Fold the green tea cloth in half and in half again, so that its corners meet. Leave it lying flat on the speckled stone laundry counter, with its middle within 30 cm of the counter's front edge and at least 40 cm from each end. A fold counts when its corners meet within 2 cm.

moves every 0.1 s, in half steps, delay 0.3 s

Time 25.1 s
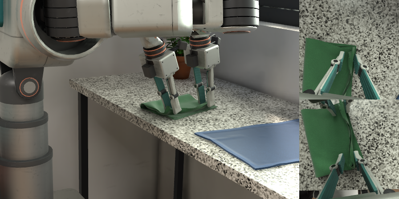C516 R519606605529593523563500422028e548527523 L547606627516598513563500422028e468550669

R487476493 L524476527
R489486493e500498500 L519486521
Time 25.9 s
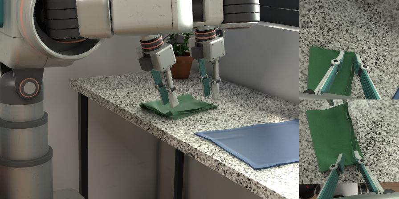C516 R517601604529593524563500422028e548525522 L551601632516598513563500422028e469547668

Le502480503
Le502468503
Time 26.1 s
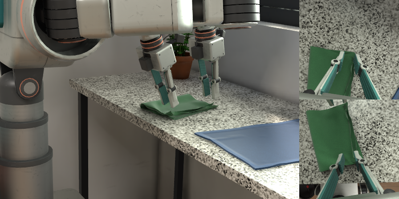C516 R517601604529593524563500422028e548525522 L551601632516598513563500422028e469547668

R509500495500498500472 L499498493498498501500e504458502
R526498485500494500500 L493498475497494505500e507462489
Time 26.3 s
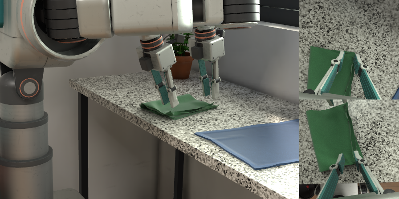C516 R517601604529593523563500422028e548525522 L551601632516598513563500422028e469547668

R546504474500492500500 L489504460495488507500e510470477
R557520465500488500500 L485516446492486509500
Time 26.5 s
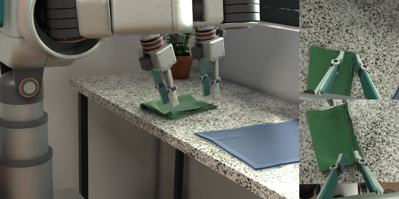C516 R517601604529593523563500422028e548525522 L551601632516598513563500422028e469545669

R552536469500490500500 L486528450493486508500
R535548480 L490536467
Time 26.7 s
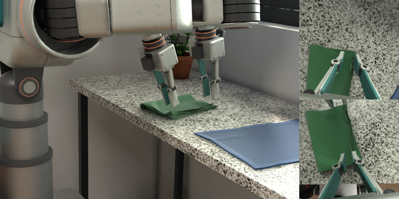C516 R518601603529593524564500423017e548525521 L551601631516598513563500423028e470542668

R515544490500496500500 L495536484
R505530496 L498524497498498501500
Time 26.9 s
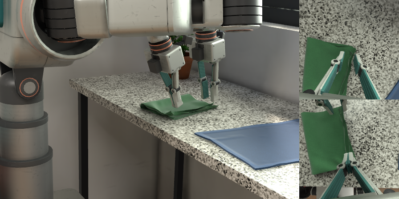C516 R522601601528593525566500425000e548525514 L549602627513598511566500425028e471540666

R500514500 L499512498
hold
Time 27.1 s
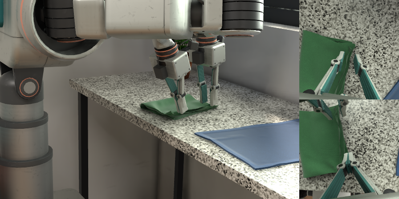C516 R526606598527593525568500427000e547527509 L548605623510599510569500428028e471541663

hold
hold
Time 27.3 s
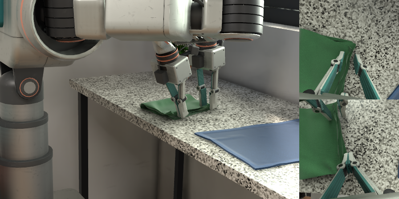C516 R527609598527593525568500427000e547529509 L548607623510599510569500428028e471543663

L500500500500500500472
hold
hold
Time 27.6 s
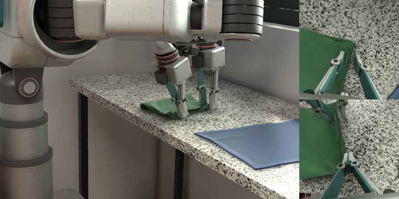C516 R527609598527593526568500427000e547530509 L548607623510599510570500428028e471543663

hold
hold
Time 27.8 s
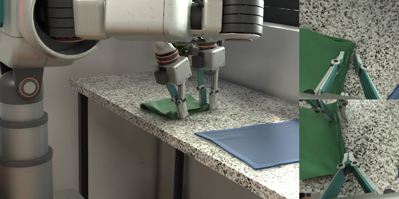C516 R527609598527593526568500427000e547530509 L548607623510599510570500428028e471543663

hold
R500504500 L500490503
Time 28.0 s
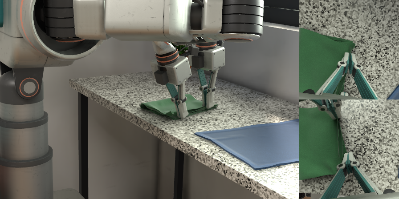C516 R527609598527593525568500427000e547530509 L548607623510599510570500428002e471543663

L498482507
R500506500 L502480516
L506490521
L508504519
